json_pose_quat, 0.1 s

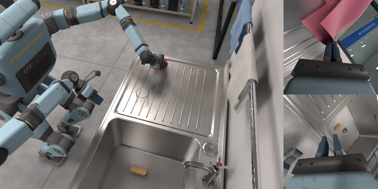R 557 -119 1035, 60 11 -79, 74 -45 50, 17. L 792 340 943, 54 54 -64, 0 76 65, 2. Camera 944 -663 1831, -19 62 -76, 96 29 0
{"right": {"position": [0.557, -0.119, 1.035], "rotation": [0.123, 0.797, 0.509, 0.301], "gripper": 0.017}, "left": {"position": [0.792, 0.340, 0.943], "rotation": [0.263, 0.097, 0.901, 0.331], "gripper": 0.002}}

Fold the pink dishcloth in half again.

{"left": {"position": [0.792, 0.350, 0.962], "rotation": [0.267, 0.085, 0.915, 0.289], "gripper": 0.000}}
